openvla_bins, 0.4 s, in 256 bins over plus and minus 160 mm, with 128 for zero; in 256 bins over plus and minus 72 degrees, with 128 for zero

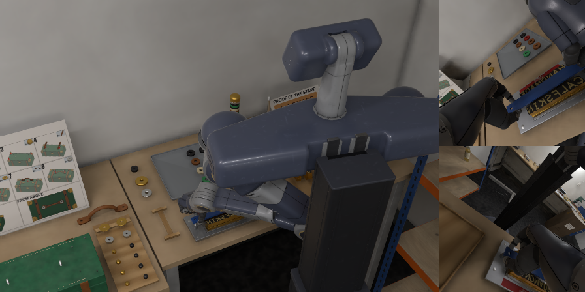R 95 173 1756, 0 75 66, 43 59 -68, 8, tips 15 30 124, 15 62 125, 7 45 63, -10 43 56, -22 41 51. L -67 223 1698, 0 75 66, 43 60 -68, 8, tips 15 -31 124, 15 -62 125, 6 -45 62, -10 -43 56, -22 -42 50. Base. Camera 2147, 0 -75 -66

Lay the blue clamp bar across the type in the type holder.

128 129 129 128 128 128 0 128 128 128 128 128 128 128 128 128 128 128 128 128 128 128 128 130 129 128 128 128 0 128 128 128 128 128 128 128 128 128 128 128 128 128 128 128 128 128 128
